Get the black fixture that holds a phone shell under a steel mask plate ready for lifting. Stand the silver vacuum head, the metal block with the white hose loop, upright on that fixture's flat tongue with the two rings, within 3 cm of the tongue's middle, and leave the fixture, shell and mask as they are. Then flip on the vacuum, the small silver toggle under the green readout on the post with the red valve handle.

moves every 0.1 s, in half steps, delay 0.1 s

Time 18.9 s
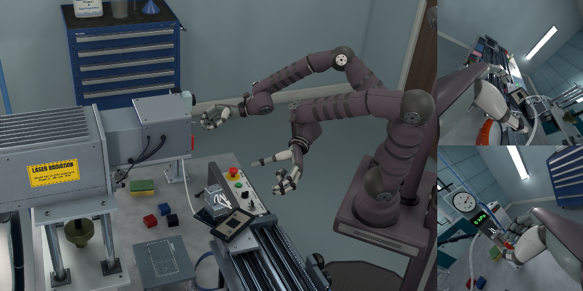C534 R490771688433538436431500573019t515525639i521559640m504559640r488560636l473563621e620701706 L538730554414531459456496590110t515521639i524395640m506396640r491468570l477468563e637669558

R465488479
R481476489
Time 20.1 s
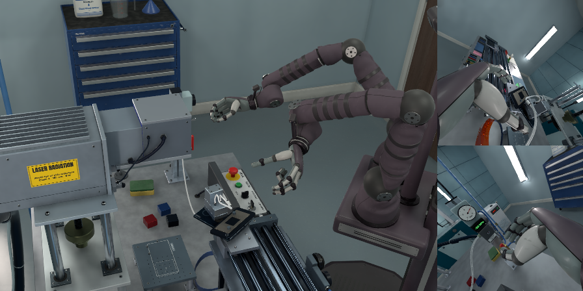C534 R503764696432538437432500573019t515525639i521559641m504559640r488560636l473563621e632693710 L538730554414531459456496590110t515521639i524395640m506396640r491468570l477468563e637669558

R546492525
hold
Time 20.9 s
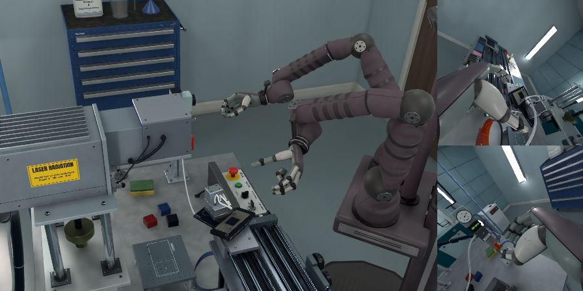C534 R512762701432538437432500573019t515525639i521559641m504559640r488560636l473563621e639689713 L538730554414531459456496590110t515521639i524395640m506396640r491468570l477468563e637669558

R412480473500514500500
R397476468499516502500
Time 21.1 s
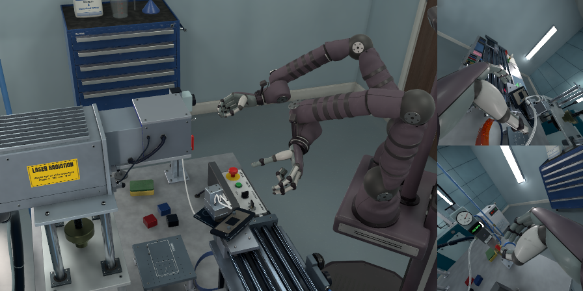C534 R507761700431538439434500575019t515525639i521559641m504559640r488560636l473563621e637690711 L538730554414531459456496590110t515521639i524395640m506396640r491468570l477468563e637669558

R392474464499518502500
R394476465499518502500
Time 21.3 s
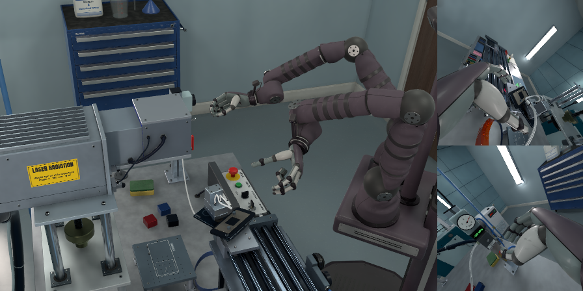C534 R498760697428538441437500577019t515525639i521559641m504559640r488560636l473563621e632692709 L538730554414531459456496590110t515521639i524395640m506396640r491468570l477468563e637669558

R400478465500516500500
R414486468500512500500
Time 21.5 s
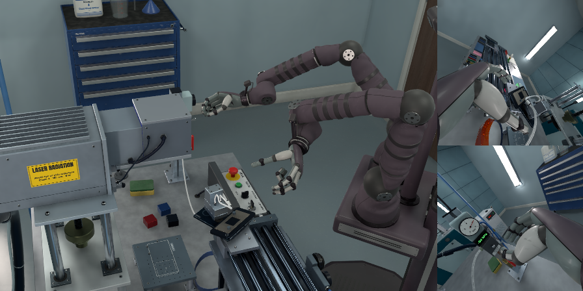C534 R490758695426537445440500580019t515525639i521559641m504559640r488560636l473563621e627694704 L538730554414531459456496590110t515521639i524395640m506396640r491468570l477468563e637669558

R430496471 L501498498
R452510479 L487502494
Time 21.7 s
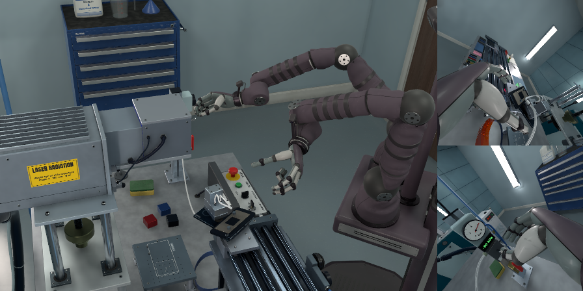C534 R483757692424538447443500582019t515525639i521559641m504559640r488560636l473563621e622696700 L538730554414531459456496590110t515521639i524395640m506396640r491468570l477468563e637669558

R473522486 L472504484
R489530494e480520491 L454510475
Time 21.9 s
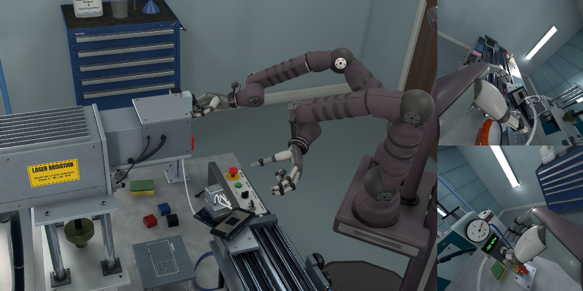C534 R479758691424538447443500582019t516525639i521559641m504559640r488560636l473563621e618699698 L537730553414531459456496590110t515521639i524395640m506396640r491468570l477468563e637669558

R504532501 L439512468
R526524509t498500501 L432512466
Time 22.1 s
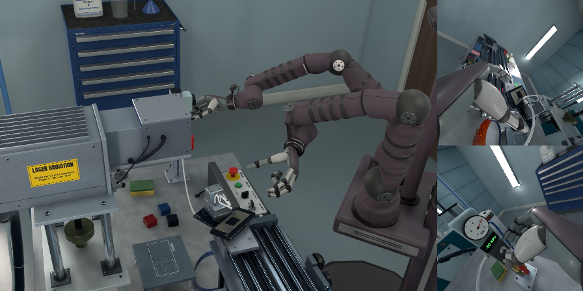C534 R478760690423537448444500583020t516525639i521559641m504559640r488560636l473563621e616700697 L533731551414531459456496590110t515521639i524395640m506396640r491468570l477468563e634669558

R550514513 L430512465
R572518506 L437512468
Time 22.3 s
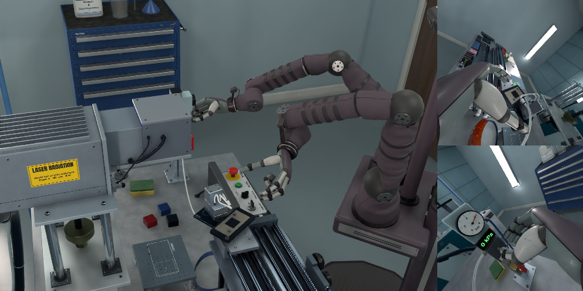C534 R479763691423538448444500583020t516524640i521559641m504559640r488560636l473563621e616701697 L527732548414531459456496590110t515521639i524395640m506396640r491468570l477468563e630670558

R581532492 L450510472
R574538483 L469506481
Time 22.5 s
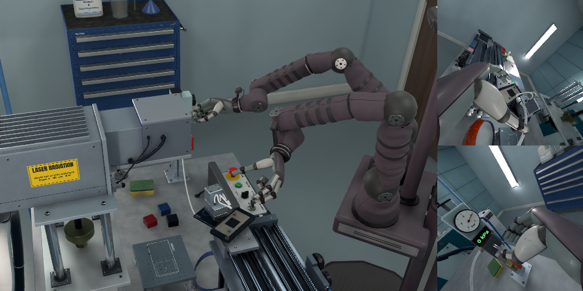C534 R485764692423537448444500583020t515525640i521559641m504559640r488560636l473563621e618698696 L522733546414531459456496590110t515521639i524395640m506396640r491468570l477468563e626670558

R561536483 L484502490
R540522489
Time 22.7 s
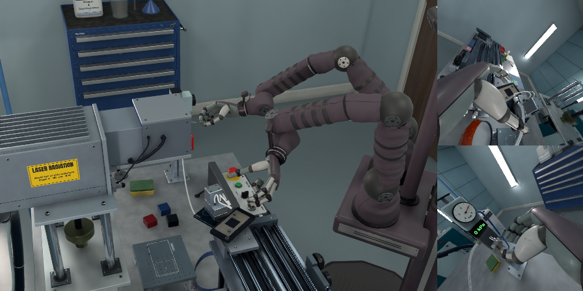C534 R490767690423537448444500583020t515525640i521559641m504559640r488560636l473563621e620695694 L519734544414531459456496590110t515521639i524395640m506396640r491468570l477468563e623671558

hold
hold
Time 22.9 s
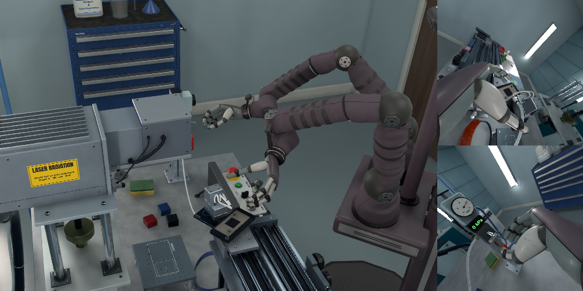C534 R493769689423537448444500583020t515525640i521559641m504559640r488560636l473563621e621694693 L518734544414531459456496590110t515521639i524395640m506396640r491468570l477468563e622671558

L502498501
R502500501
hold
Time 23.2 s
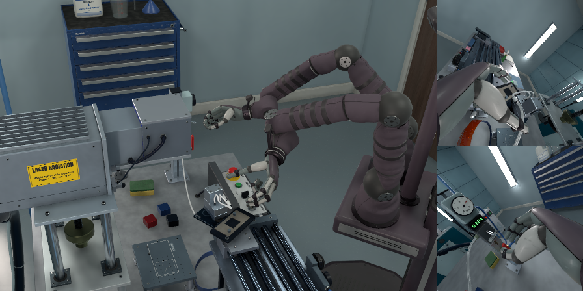C534 R494770689423537448444500583020t515525640i521559641m504559640r488560636l473563621e621693692 L518734544414531459456496590110t515521639i524395640m506396640r491468570l477468563e622671558

L500498500t500494501i500506500m500505500
L491500495t500492501
L478504490i500506500m500505500
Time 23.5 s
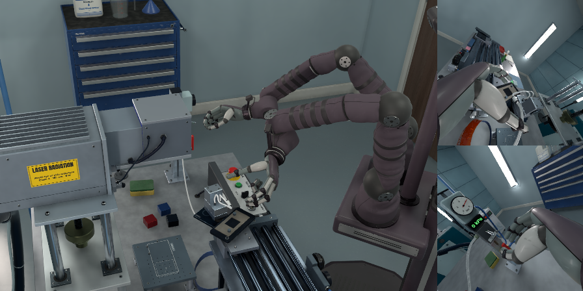C534 R494770689423537448444500583020t515525640i521559641m504559640r488560636l473563621e621693692 L518734544414531459456496590104t515517639i524399640m506398640r491468570l477468563e622671558

L462508481t500495501l500500499
L451512477t500486502i500508501m500508500r500499497l500500497
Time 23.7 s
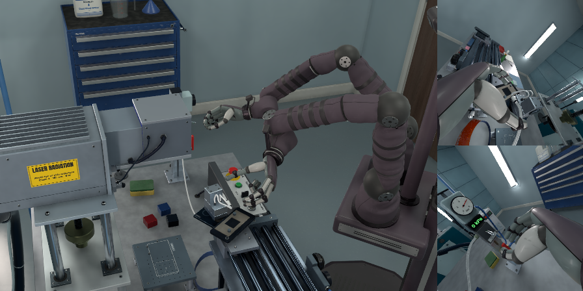C534 R494770689423537448444500583020t515525640i521559641m504559640r488560636l473563621e621693692 L516734543414531459456496590096t515513640i524402640m506401640r491468570l477468563e621671557

L450516474t500501500i500501500m500502500r500500499l501500500
L454518475t500504499r500500501l500500501
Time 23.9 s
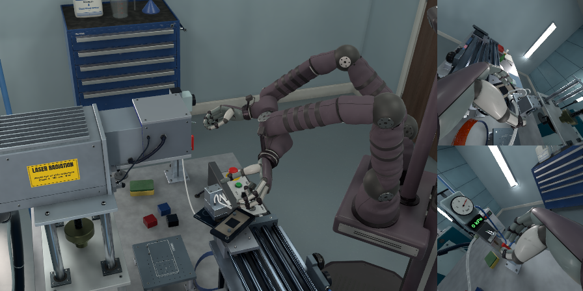C534 R494770689423537448444500583020t515525640i521559641m504559640r488560636l473563621e621693692 L512735541414531459456496590085t515505641i524406641m506405640r491467569l477468561e618672557

L461520478
L467518480r500500501
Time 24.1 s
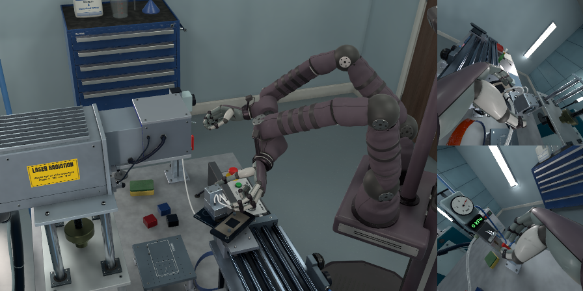C534 R494770689423537448444500583020t515525640i521559641m504559640r488560636l473563621e621693692 L508737539414531459456496590093t515511640i524404640m506404640r491468570l478468563e614673557

L472518482
L478518484
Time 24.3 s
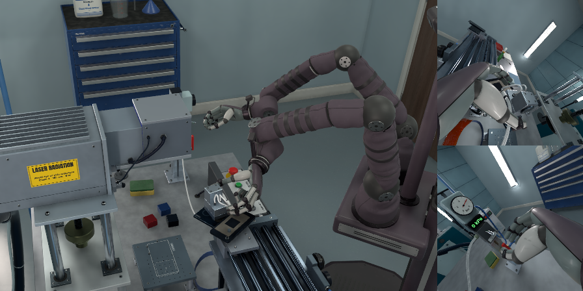C534 R494770689423537448444500583020t515525640i521559641m504559640r488560636l473563621e621693692 L505738538414531459456496590094t515512640i524403640m506404640r491468570l477468563e611674557

L484512490
hold
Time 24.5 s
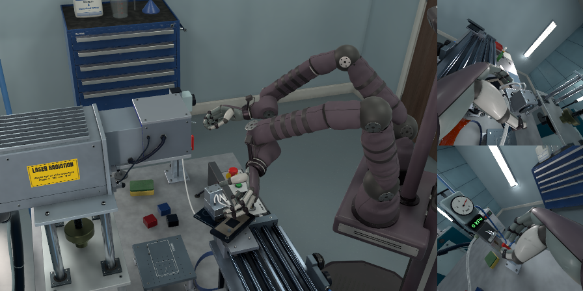C534 R494770689423537448444500583020t515525640i521559641m504559640r488560636l473563621e621693692 L503740536414531459456496590094t515512640i524403640m506404640r491468570l477468563e609675556

hold
hold
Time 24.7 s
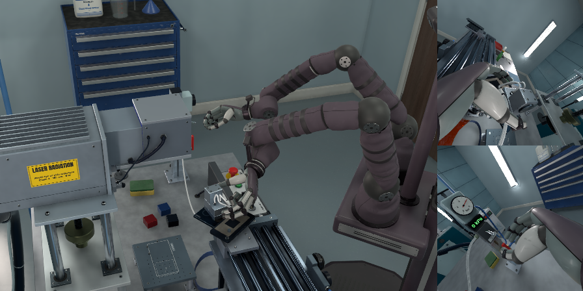C534 R494770689423537448444500583020t515525640i521559641m504559640r488560636l473563621e621693692 L503740536414531459456496590094t515512640i524403640m506404640r491468570l477468563e608675556

Ll501500500
hold
Lt500494500i500507500m500506500
L502500501t500488500i500513500m500512500
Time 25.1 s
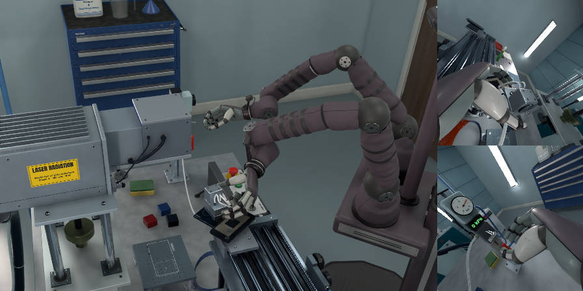C534 R494770689423537448444500583020t515525640i521559641m504559640r488560636l473563621e621693692 L503740536414531459456497590094t515512640i524404640m506404640r491468570l478468563e608675556

Lt500489500i500513500m500512500
Lt500490500i500512500m500512500
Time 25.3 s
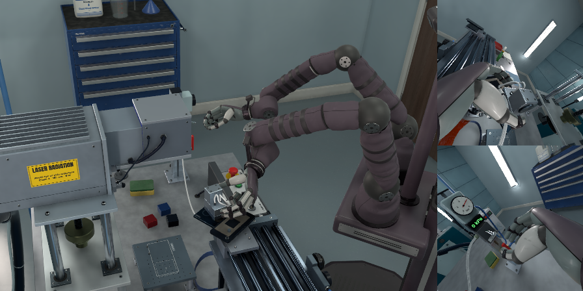C534 R494770689423537448444500583020t515525640i521559641m504559640r488560636l473563621e621693692 L503740536414532459456497590076t515504640i524413640m506412640r491468570l478468563e608675556

Lt500488500i500512500m500512500
Lt500499500i500502500m500503500
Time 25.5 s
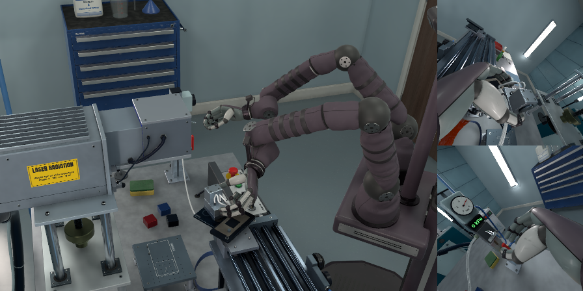C534 R494770689423537448444500583020t515525640i521559641m504559640r488560636l473563621e621693692 L502740536414532459456497590065t515500640i524420640m506419640r491468570l478468563e608675556

Lt501489500i500502500m500502499r500500498l500500499
Lt502473498i499508498m500510496r500500496l500500497
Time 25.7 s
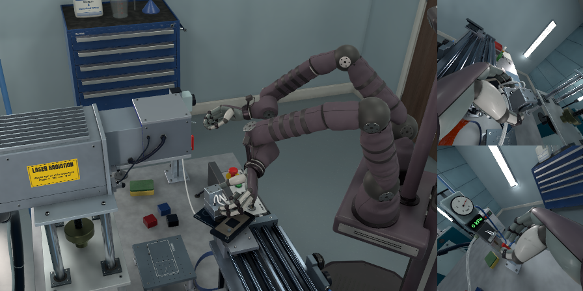C534 R494770689423537448444500583020t515525640i521559641m504559640r488560636l473563621e621693692 L502740536414532459456497590062t515499640i524423640m506421641r491468570l478468563e608675556

Lt503457493i498518496m499518494
Lt504457490i498521495m499522493r500500496l500500497
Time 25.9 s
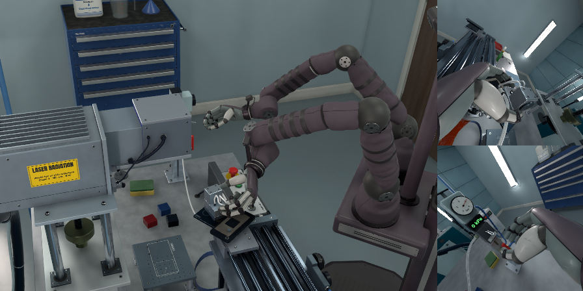C534 R494770689423537448444500583020t515525640i521559641m504559640r488560636l473563621e621693692 L502741536414532459456497590055t514493640i524425640m507421640r491468567l478468561e608675556

Lm499523494r500499496l500499497
Li498521495l500499497
